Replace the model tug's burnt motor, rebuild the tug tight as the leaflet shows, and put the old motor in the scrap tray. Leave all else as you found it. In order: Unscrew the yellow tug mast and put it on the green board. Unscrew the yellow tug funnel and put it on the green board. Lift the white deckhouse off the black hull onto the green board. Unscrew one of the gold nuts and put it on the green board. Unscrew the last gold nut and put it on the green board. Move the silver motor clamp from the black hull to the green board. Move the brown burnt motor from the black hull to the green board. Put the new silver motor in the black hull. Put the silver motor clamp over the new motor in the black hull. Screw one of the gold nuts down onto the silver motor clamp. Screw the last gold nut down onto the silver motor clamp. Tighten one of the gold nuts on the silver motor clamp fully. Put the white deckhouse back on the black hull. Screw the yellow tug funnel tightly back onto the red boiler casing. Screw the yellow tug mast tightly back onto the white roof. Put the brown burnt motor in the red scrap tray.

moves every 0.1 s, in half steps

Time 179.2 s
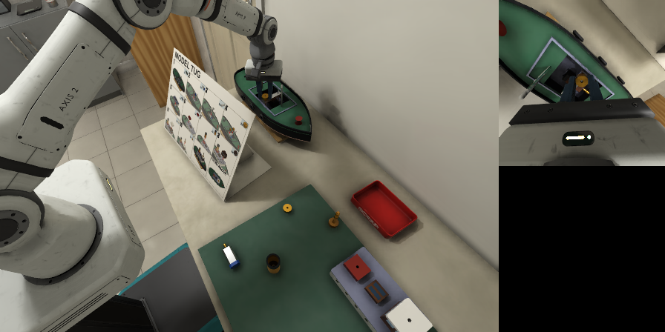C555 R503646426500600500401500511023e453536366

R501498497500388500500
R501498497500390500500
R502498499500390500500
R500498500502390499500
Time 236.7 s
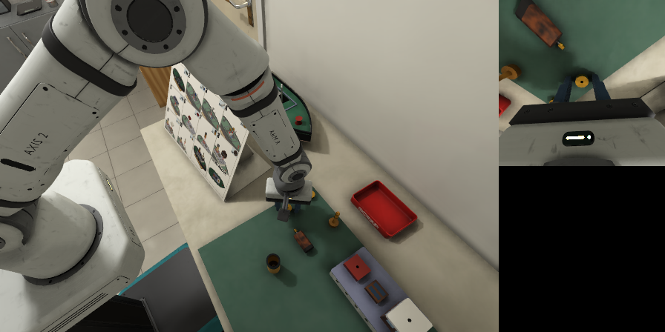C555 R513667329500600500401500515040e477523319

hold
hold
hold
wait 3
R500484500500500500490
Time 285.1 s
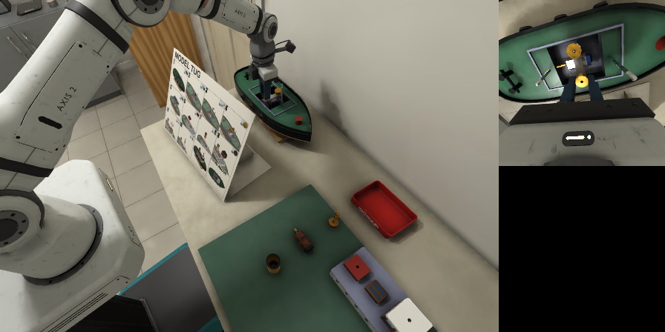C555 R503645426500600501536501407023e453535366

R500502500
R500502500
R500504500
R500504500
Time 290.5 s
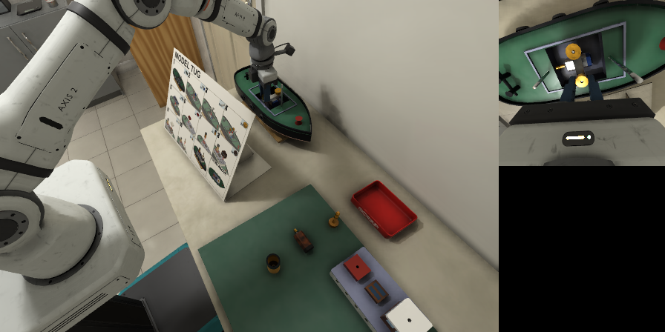C555 R503647426501600501536501407023e453536366

R500504500
R500504504
R501504508
R502504510
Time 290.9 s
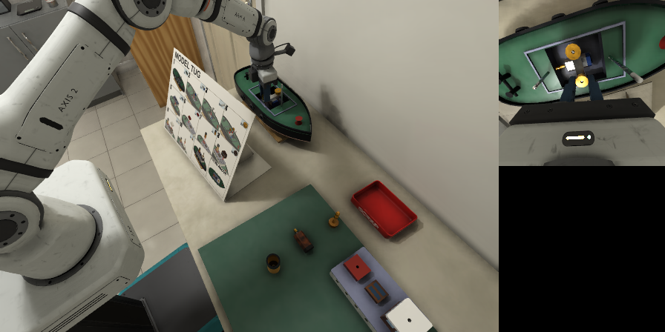C555 R503647426501600500535500406023e453536366

hold
R502504506
R501502504
R501502502500500500500
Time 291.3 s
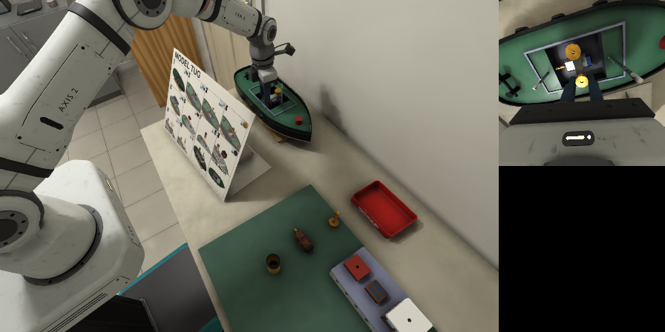C555 R503647426501600500534500406023e453536366

R500502500
R499498498500502500500
R499496496
hold
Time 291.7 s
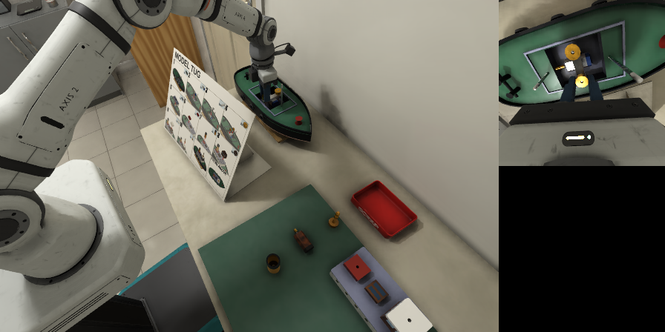C555 R503647426501600500534500406023e453536366

R499500496
R499502496
R499506496
R499508496
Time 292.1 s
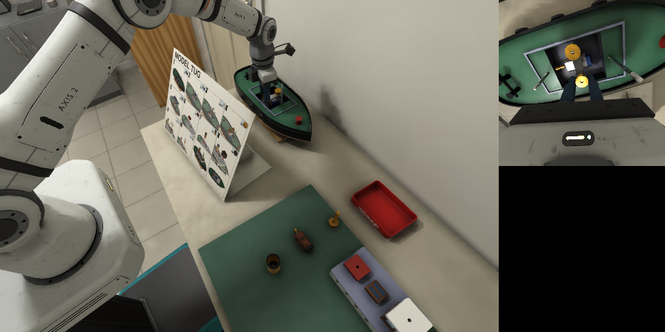C555 R503647426501600500534500406023e453536366

hold
R497506497
R493506494
hold
R493504494
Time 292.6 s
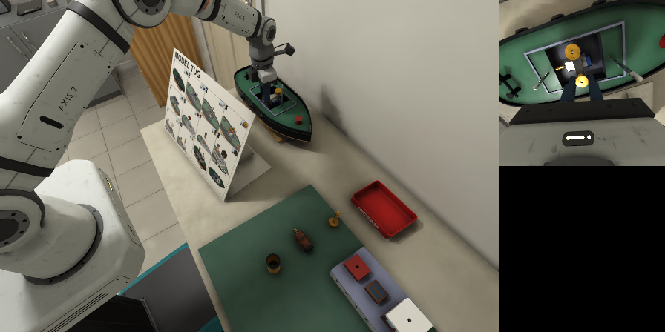C555 R503647426501600501533500406023e453535366

hold
R497502497499502503500
R497498499
R500498500
R501500502
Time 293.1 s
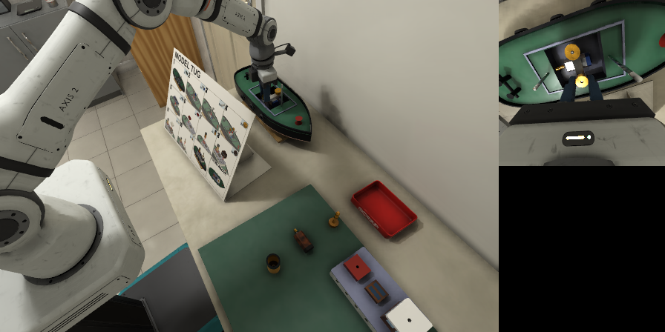C555 R503647426500600500532500405023e453536366

R501502502
R501504502500500500500
R501504502500502500500
hold
R500504500
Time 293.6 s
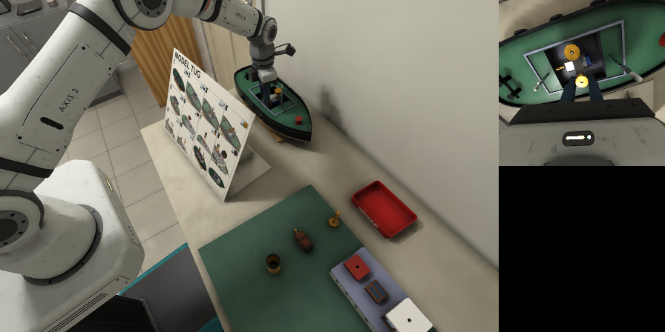C555 R503647426500600500532500405023e453536366

hold
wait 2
R503504503
hold
R505506502
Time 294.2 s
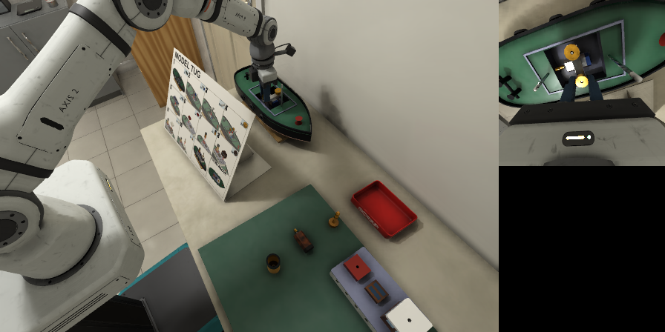C555 R503647426500600500531500405023e453537367

R508504503
R501500502500500500500
hold
hold
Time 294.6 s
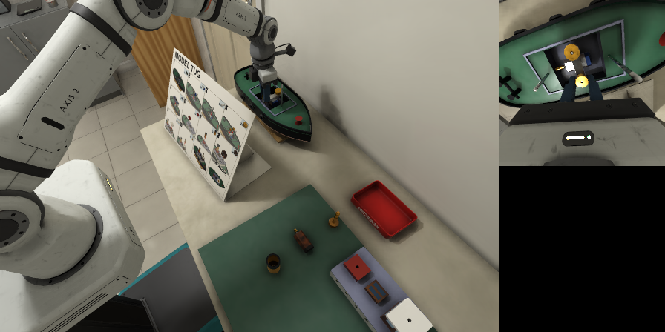C555 R503647426500600500531500405023e453536366

hold
hold
R503502501502526499500
R503502501502556499500
R500502500500584500500
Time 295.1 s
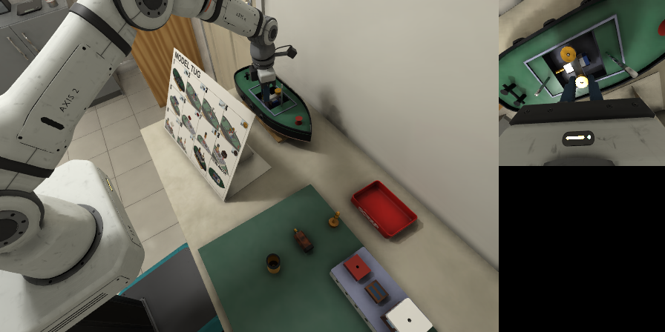C555 R503647426500600500513500401022e453536366

R500502500499600498500
R500502500499610498500
R501502502500612500500
R501502502500612500500
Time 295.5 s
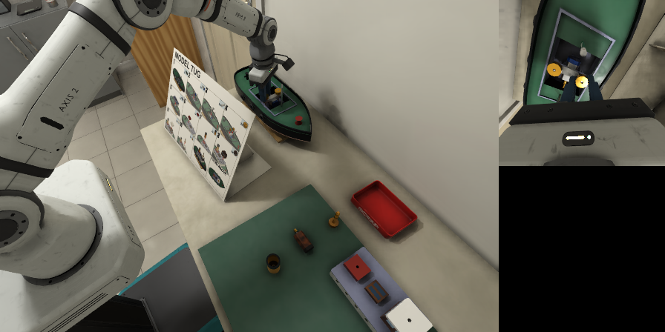C555 R503647426500600500442500418022e453536366

R501502502500612500500
R501502502500612500500
R501502502500612500500
R501502502500612500500
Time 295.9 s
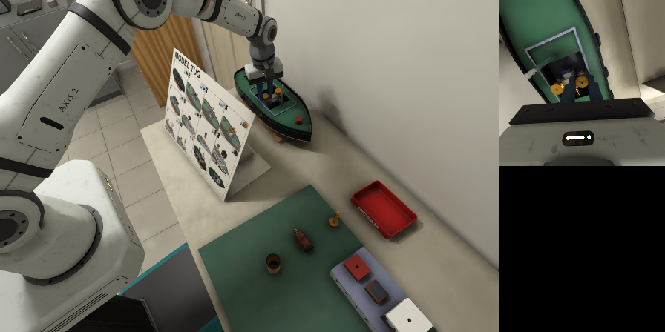C555 R503647426500600500401500484022e453536366

R501502502500612500500
R501502502500612500500
R503502501500612500500
R503502501500612500500
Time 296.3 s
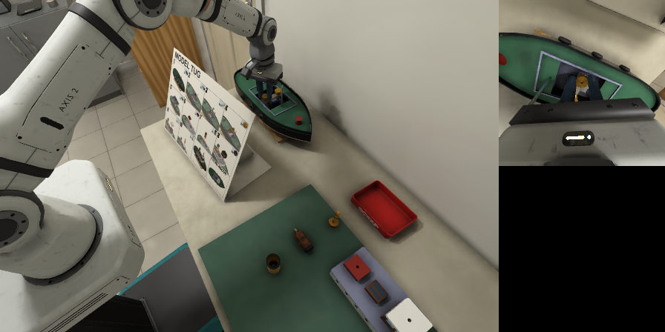C555 R503647426500600500420500560022e453536366

R503502501500612500500
R503502501500612500500
R503502501500612500500
R503502501502612499500
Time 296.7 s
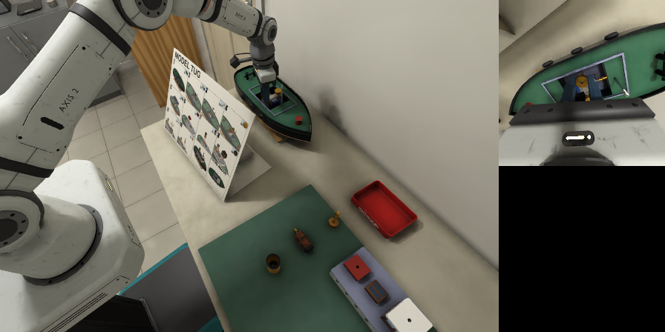C555 R503647426500600500477500597022e453536366

R503502501502612499500
R503502501500612500500
R503502501500612500500
R502502499500612500500
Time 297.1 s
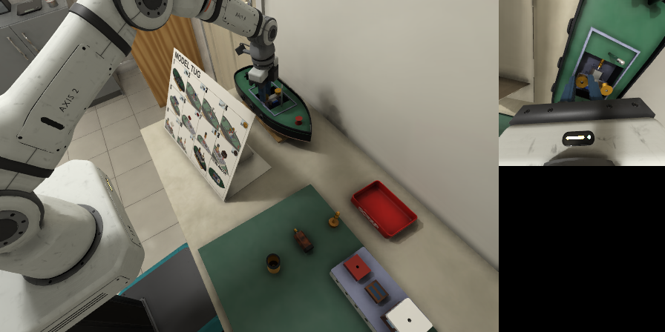C555 R503647426500600500562500579022e453536366

R502502499500612500500
R502502499500612500500
R502502499500610500500
R502502499500594500500
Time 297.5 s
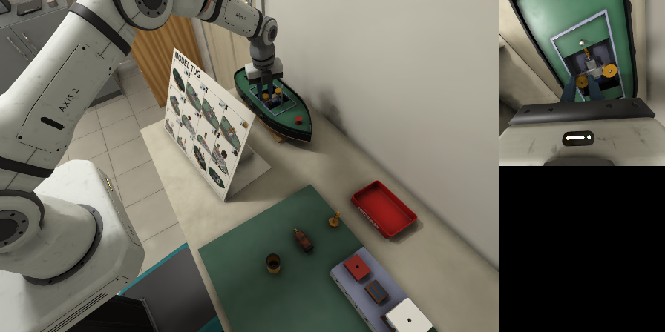C555 R503647426500600500598500521022e453536366

R502502499500574500515
R502502499500542500509
R502502499500516500500
hold
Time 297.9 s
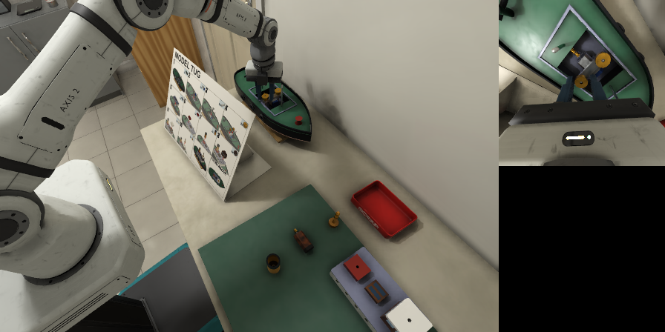C555 R503647426500600500597500477031e453536366

hold
hold
R500500500500474500500
R500500500500444500500
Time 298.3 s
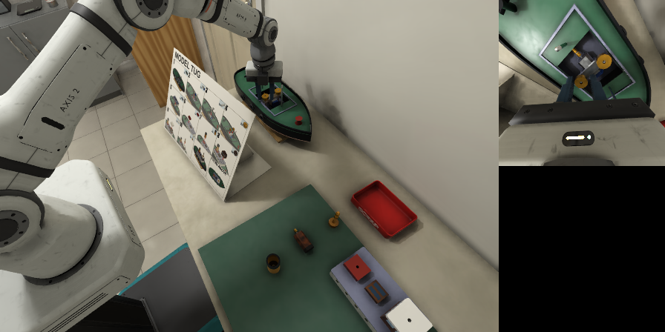C555 R503647426500600500599500488031e453536366

R500498500500416500500
R500498500500398500500
R498498501500390500500
R497498499500388500500
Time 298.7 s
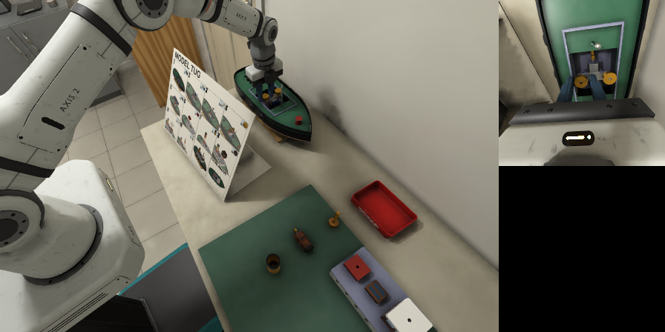C555 R503647426500600500582500557031e453537366

R499498498500388500500
R500498500500388500500
R500498500500388500500
R500498500500388500500
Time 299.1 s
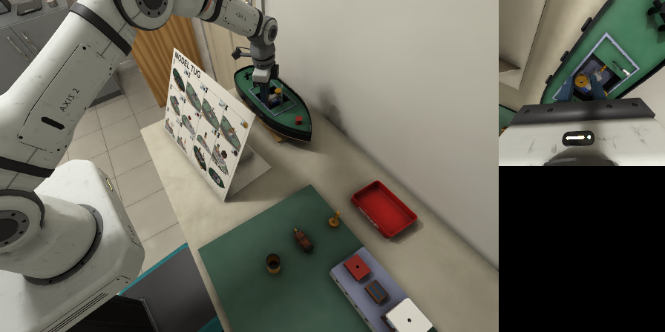C555 R503647426500600500517500599031e453536366

R500498500500388500500
R500500500500388500500
R500500500500388500500
R500500500500388500500
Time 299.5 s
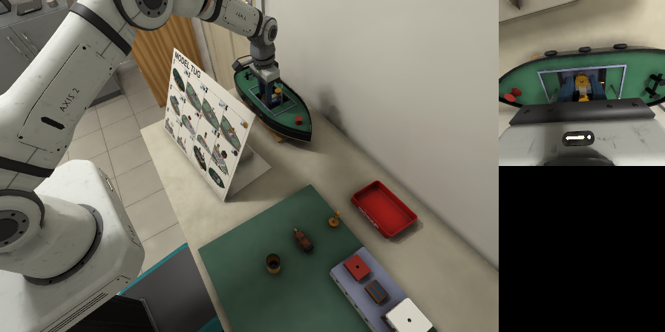C555 R503647426500600500449500586031e453536366

R500498500500390500500
R500500500500390500500
R500500500500388500500
R499500498500388500500
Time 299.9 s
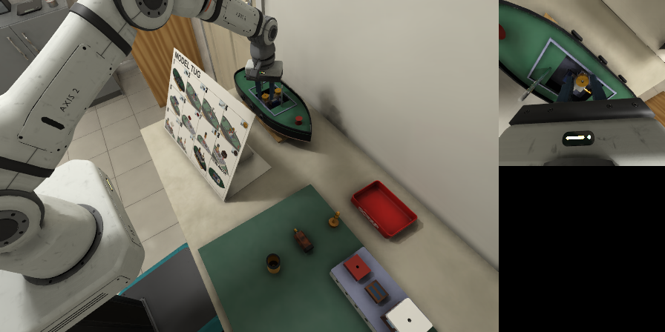C555 R503647426500600500401500515031e453536366

R499498498500388500500
R500498500500388500500
R500500500500388500500
R498500501500388500500
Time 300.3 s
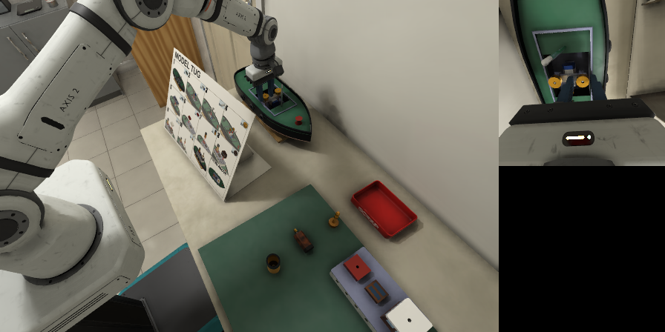C555 R503647426500600500420500439031e453536366

R498500501500388500500
R500498500500388500500
R499500498500388500500
R499500498502392499500
